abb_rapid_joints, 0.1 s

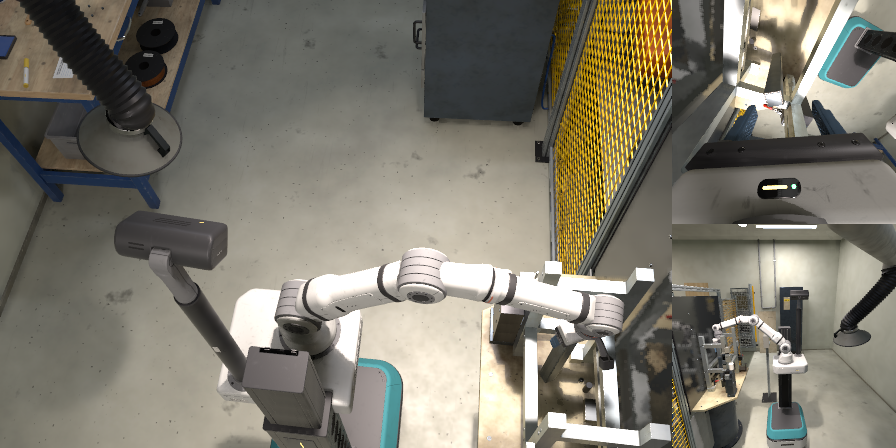R joints 93 42 65 8 78 -120, 54 -643 391, 14 8 -99, -42 91 1, 79. Torso joints 591. Camera -544 -319 1944, 48 15 -87, 13 -99 -10
MoveAbsJ [93.3,42.2,64.6,8.2,78.4,-120.2], vmax, fine, tool0;
g_MoveTo 79.0;
Set_torso [591.0];

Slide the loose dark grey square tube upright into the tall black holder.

MoveAbsJ [92.0,43.7,63.8,8.7,77.1,-120.3], vmax, fine, tool0;
